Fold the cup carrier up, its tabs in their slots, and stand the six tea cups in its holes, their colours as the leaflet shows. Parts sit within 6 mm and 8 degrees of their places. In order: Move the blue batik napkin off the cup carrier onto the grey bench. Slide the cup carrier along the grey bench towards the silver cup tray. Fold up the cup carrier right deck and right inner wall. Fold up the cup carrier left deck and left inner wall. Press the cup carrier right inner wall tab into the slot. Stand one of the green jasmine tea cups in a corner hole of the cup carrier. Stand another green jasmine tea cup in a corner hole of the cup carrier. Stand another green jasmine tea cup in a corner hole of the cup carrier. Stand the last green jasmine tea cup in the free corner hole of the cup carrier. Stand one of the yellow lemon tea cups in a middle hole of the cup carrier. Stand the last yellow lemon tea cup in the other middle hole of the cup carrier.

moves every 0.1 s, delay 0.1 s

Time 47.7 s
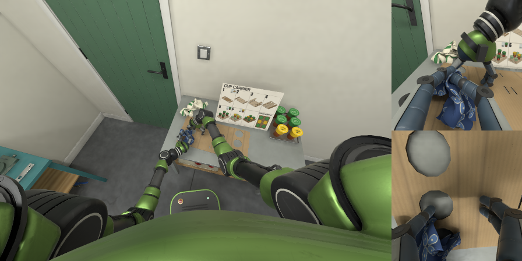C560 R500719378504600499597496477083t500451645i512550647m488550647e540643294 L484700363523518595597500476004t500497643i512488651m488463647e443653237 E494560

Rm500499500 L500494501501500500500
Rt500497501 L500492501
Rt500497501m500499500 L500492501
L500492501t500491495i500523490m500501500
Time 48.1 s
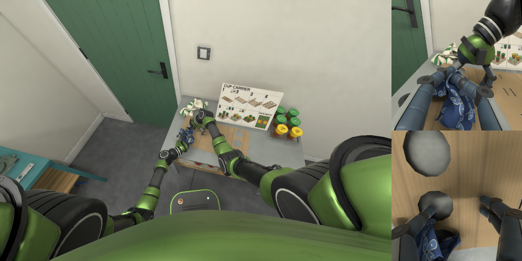C560 R500719378504600500597496477082t500451645i512550646m488550646e540643295 L484698364524517596597500476004t500497643i512489651m488463647e443653237 E494560

Rt500496501 L500491501t500488493i500525488m500503499
L500491501t500486491i500527487m500506499
Rt500495501 L499491501t500483489i500529485m500507499
Lt500481488i500531484m500508499
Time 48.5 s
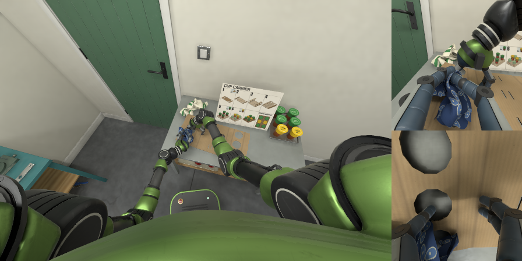C560 R500719378503600500597497477081t500451645i512549646m488548646e540643295 L484695364524517596597500476001t500497643i512489651m488468646e442653236 E494560

Rt500494501m500502501 Lt500479486i500533483m500508499
Ri500501501 L500498501i500533482
Rt500493500m500503501
Rm500504501
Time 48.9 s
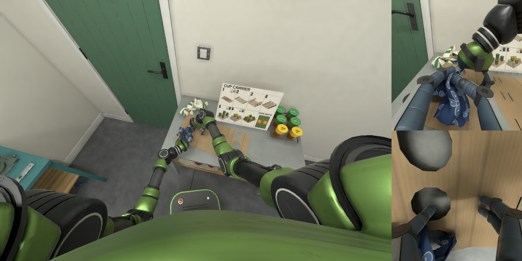C560 R500719378503600500597497477081t500450646i512550647m488547647e540643295 L484694364524517596597500476000t500497643i512489651m488473645e442653236 E494560

hold
Rm500505500
R502512498t500493500i500500499
Rm500506500
hold
Rt500492500m500506500
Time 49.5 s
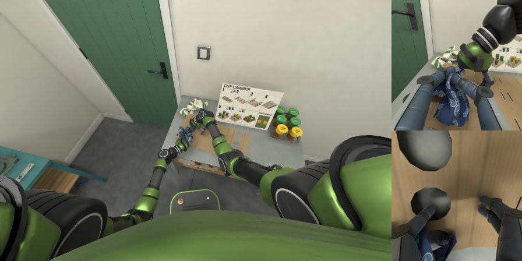C560 R500719379504600500597496477082t500450646i512550646m488549647e540643295 L484694364524517596597500476000t500497643i512489651m488473645e442653236 E494560

hold
Rt500492499
hold
hold
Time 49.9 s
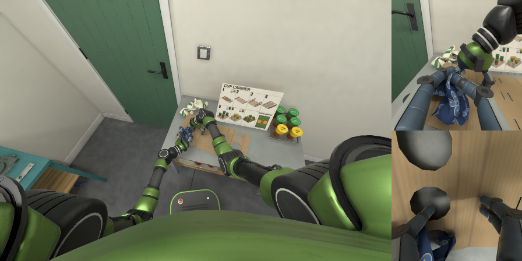C560 R500719379504600499597496476085t500448645i512550646m488551646e540643295 L484694364524517596597500476000t500497643i512489651m488473645e442653236 E494560

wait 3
Rt500494500
Rm500503500
Rt500494501
hold
hold
Rm500502501
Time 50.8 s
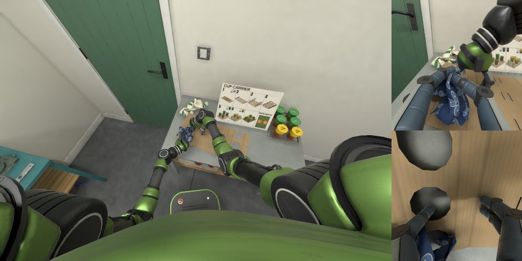C560 R500719379503600500597497476085t500448645i512550646m488551646e540643295 L484694364524517596597500476000t500497643i512489651m488473645e442653236 E494560

hold
hold
Rt500495500
Rm500501500
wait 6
Rm500500501
hold
Rt500496500
hold
hold
hold
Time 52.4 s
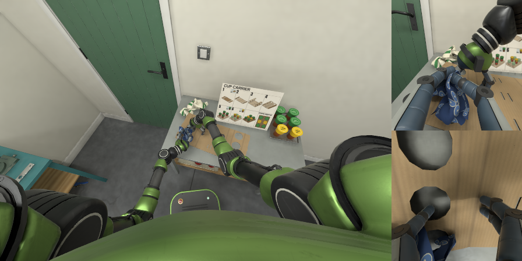C560 R500719379504600500597496476085t500448645i512550646m488551647e540643295 L484694364524517596597500476000t500497643i512489651m488473645e442653236 E494560

Rm500499500
L500499500
L500497499
R501512498 L501494498
L501492498
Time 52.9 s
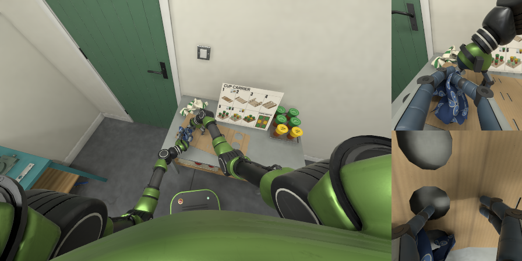C560 R500719379503600500597497477085t500448645i512550646m488550646e540643295 L484694364524517596597500476000t500497643i512489651m488473645e442653235 E494560

R501513498 L501492497
L501492497
L501493497
R502514498m500499501 L501493498
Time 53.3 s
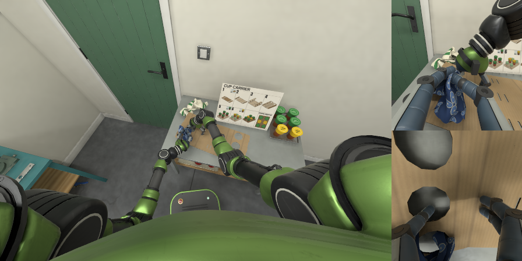C560 R500719379503600500597497477084t500449645i512550646m488550646e540643295 L485691362523517596597500476000t500496643i512489651m488473645e442653233 E494560

Rt500496501i500499501 L501492498
L502492498
L502492498
R502515497m500500501
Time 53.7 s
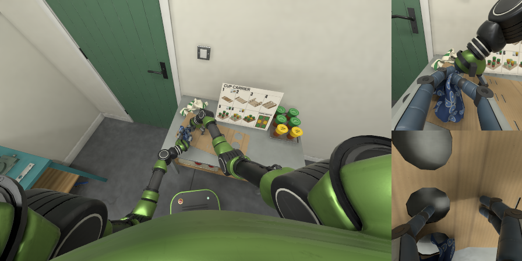C560 R500719379503600500597497476084t500449646i512550647m488550646e540643296 L486688362523517596597500476000t500496643i512489651m488473645e441653232 E494560

Rt500496500
hold
hold
hold
